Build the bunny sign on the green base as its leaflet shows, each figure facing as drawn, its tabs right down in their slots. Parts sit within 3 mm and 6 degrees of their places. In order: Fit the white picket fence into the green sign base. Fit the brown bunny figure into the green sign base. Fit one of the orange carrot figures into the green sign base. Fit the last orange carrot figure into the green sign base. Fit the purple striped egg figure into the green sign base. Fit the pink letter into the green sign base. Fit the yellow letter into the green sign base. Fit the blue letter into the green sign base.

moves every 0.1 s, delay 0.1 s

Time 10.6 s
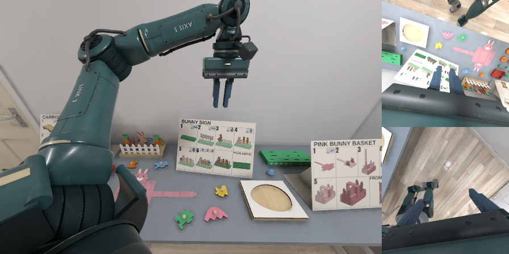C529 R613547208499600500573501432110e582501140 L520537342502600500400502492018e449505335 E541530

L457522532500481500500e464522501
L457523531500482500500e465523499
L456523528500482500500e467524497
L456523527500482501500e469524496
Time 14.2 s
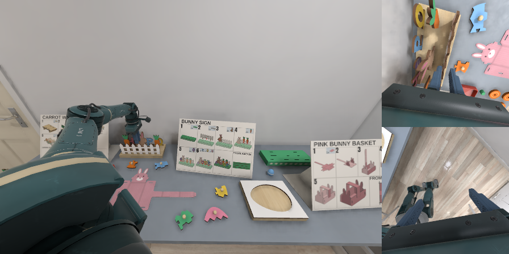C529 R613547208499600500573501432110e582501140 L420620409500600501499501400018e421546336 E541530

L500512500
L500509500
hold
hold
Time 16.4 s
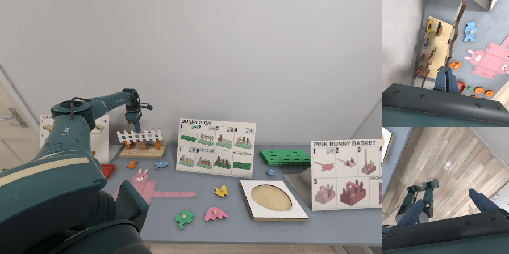C529 R613547208499600500573500432110e582501140 L426598408500600501512501401005e417541333 E541530

L521446496500490500500
L522447494499489500500
L523447493499489501500
L523448493500489501500e512479504
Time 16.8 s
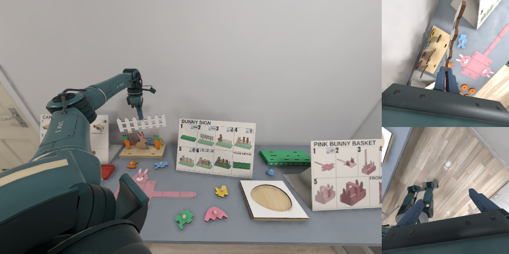C529 R613547208499600500573500432110e582501140 L435575406499600501528501404005e418535334 E541530

L524450494500489500500e515477504
L521457496500490500500
L518467497500492500500
L512484498500495500500
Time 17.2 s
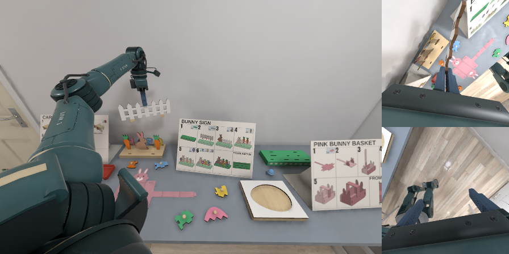C529 R613547208499600500573501432110e582501141 L444555404499600501542502409005e424527336 E541530

L507499499500497500500
L502505500
hold
L500501500
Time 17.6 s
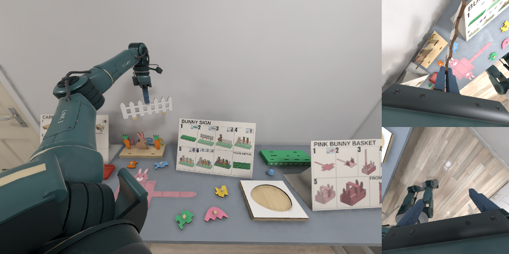C529 R613547208499600500573500432110e582501140 L446554404498600501545502411005e426525336 E541530

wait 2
B503497497
B509493492
B517488486
B524482481
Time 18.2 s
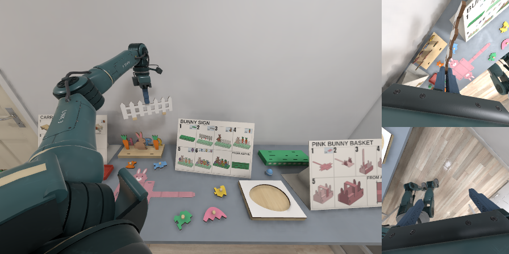C529 R613547208500600500573500432110e583501141 L447554404499600501545502411005e426525336 E541530

B530477476
B536473471
B540470466
B544466462
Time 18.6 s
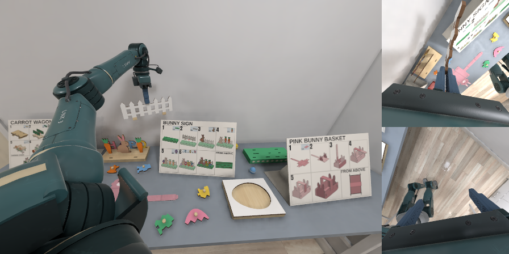C529 R613547208500600500573500432110e582501141 L447554404499600501545502411005e426525336 E541530

B547463460
B550461458
B552460457
B552459456
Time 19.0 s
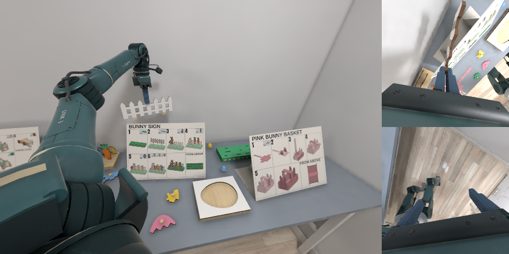C529 R613547208500600500573501432110e582501140 L446554404499600501545502411005e426525336 E541530

B552459456
B550460457
B548462459
B545465462
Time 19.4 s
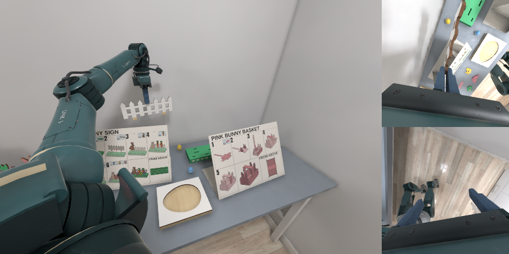C529 R613547208499600500573501432110e582501140 L446554404498600501545502411005e425525336 E541530

B542468465
B537472469
B532476473
L499499500500500499500 B526481479
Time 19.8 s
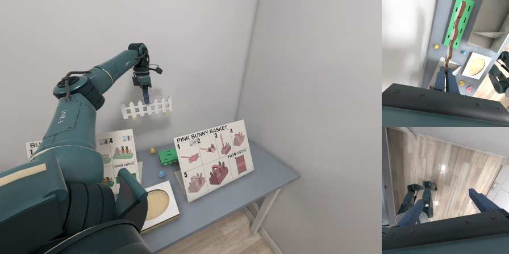C529 R612547208499600500573501432110e581501140 L446554404498600501545502411005e425525336 E541530

B519486484
L498500500 B512491490
B505496495
L498500499
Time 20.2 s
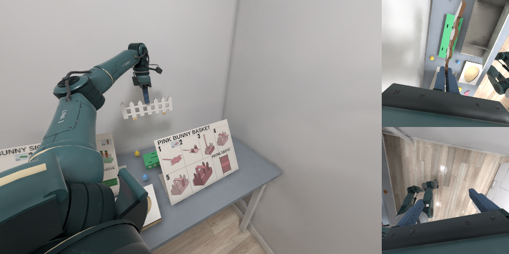C529 R612547208499600500573501432110e581501140 L446554404499600501545501411005e425525336 E541530

hold
hold
hold
hold
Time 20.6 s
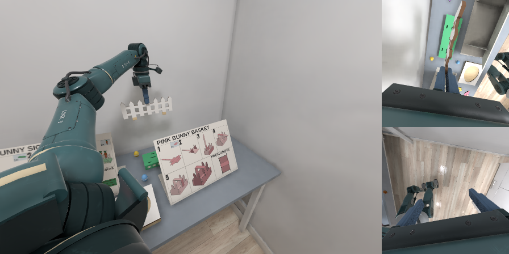C529 R613547208500600500573500432110e582501140 L446554404499600501545501411005e426525336 E541530

hold
L500500500
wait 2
L502506503
L504514505
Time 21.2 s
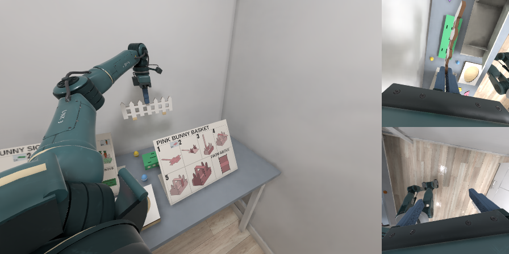C529 R613547208499600500573501432110e582501140 L446554404499600501545501411005e426525336 E541530

L507527508
L508539509
L508547509
L507550509
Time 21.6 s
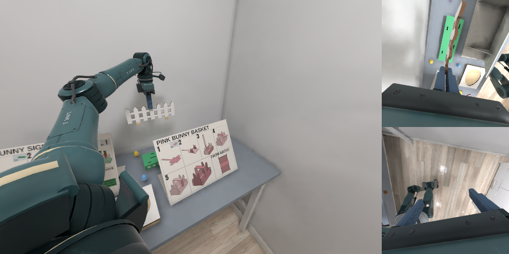C529 R613547208499600500573501432110e582501140 L449565407499600501545501411005e426529337 E541530

L506551508
L506551508
L508551508
L509551509
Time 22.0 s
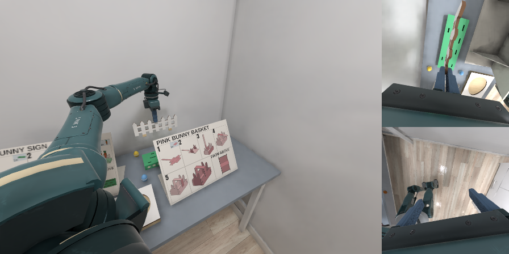C529 R613547208499600500573501432110e582501140 L452586410499600501545501411005e427535339 E541530

L509549508
L508544507
L506536504e513509506
L504528502
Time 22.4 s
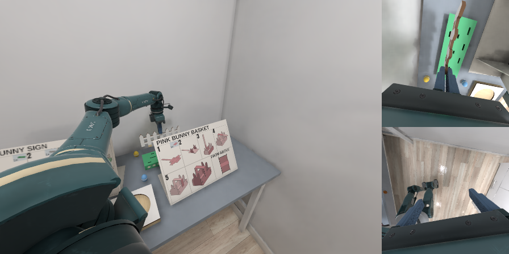C529 R613547208499600500573501432110e582501140 L455607413499600501545501411005e433542342 E541530

L502518501
L500512501
L500505501
hold
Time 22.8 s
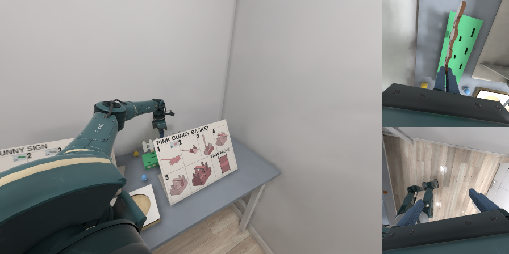C529 R613547208499600500573501432110e582501140 L456616414499600501545501411005e436544343 E541530

hold
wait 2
L500501499
L499503499
L499505499500501500500
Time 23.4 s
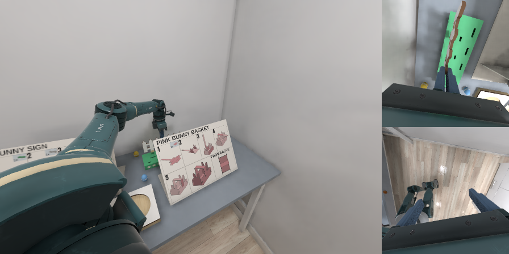C529 R613547208499600500573501432110e582501140 L456616414499600501545501411005e436545343 E541530

L499505500
L500505500
L500505500
L500505500
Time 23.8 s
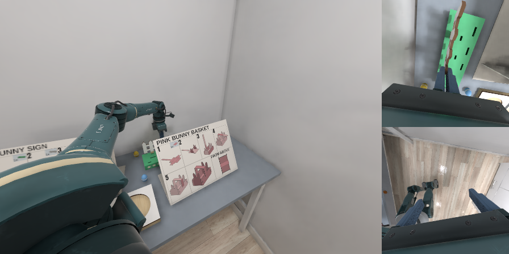C529 R613547208499600500573501432110e582501140 L456618414499600501544501410005e436545343 E541530

L500505500
L500505500
L500505500
L500505500
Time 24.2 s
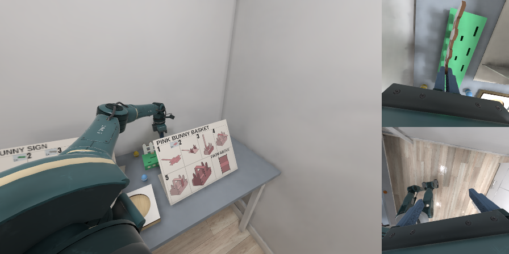C529 R613547208499600500573501432110e582501140 L456621414499600501544502410005e436546343 E541530

L500505500
L500505499
L500505499
L500504499
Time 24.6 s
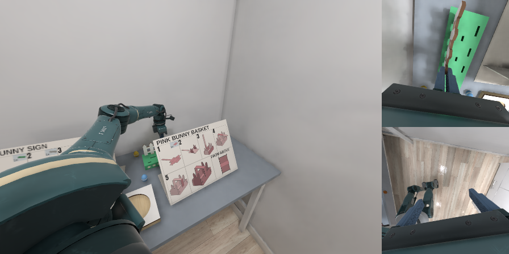C529 R613547208499600500573501432110e582501140 L456623414499600501544502410005e437547343 E541530

hold
hold
L501502500500500500514
L501502500500500500513
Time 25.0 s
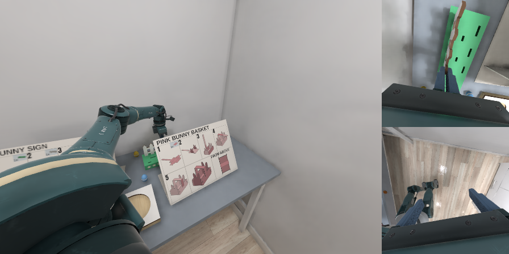C529 R613547208499600500573501432110e582501141 L456624414499600502544502410006e437548343 E541530

L500501500
hold
hold
hold
L499489499
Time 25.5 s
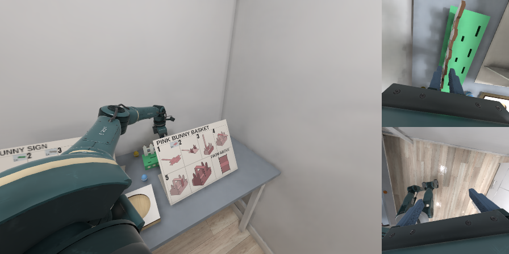C529 R613547208499600500573501432110e582501140 L456624414499600502544502410018e437548343 E541530

L498477499500501500500
L494463497500503500500
L491453495500505500500
L489446494500507500500
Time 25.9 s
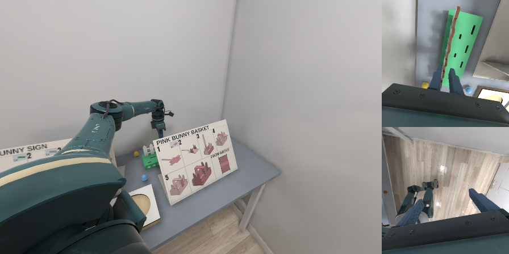C529 R613547208499600500573501432110e582501140 L454613413499600502542502409018e433544342 E541530

L490444493499508500500
L490444493499508500500
L490444493499508500500
L488444494500508500500
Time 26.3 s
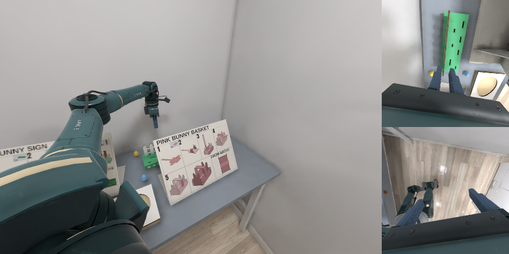C529 R613547208499600500573501432110e582501140 L450589410500600502532502405018e426537339 E541530

L486446494500508500500
L486455494500507501500
L488468494499507501500e500486497
L493487496e499494498
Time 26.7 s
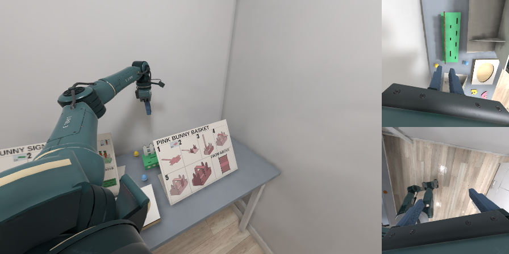C529 R613547208499600500573501432110e582501141 L445569407500600502521502402018e424532337 E541530

L496502499500502500500e497501499
L498507500e497504500
Le498501499
hold
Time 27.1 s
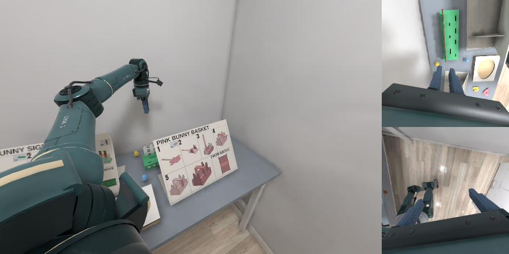C529 R613547208499600500573500432110e582501140 L443568407500600502518502402018e423531336 E541530

L501500500
hold
hold
B498501501
B494504502
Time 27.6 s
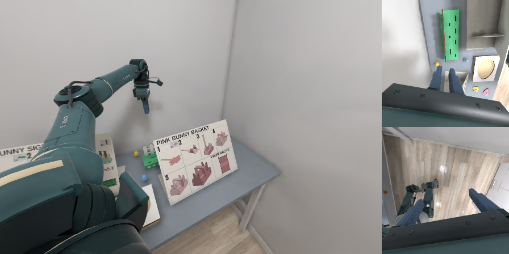C529 R613547208499600500573501432110e582501140 L443568407500600502518502402018e423531336 E541530

B487508504
B480512507
B472515510
B466519512
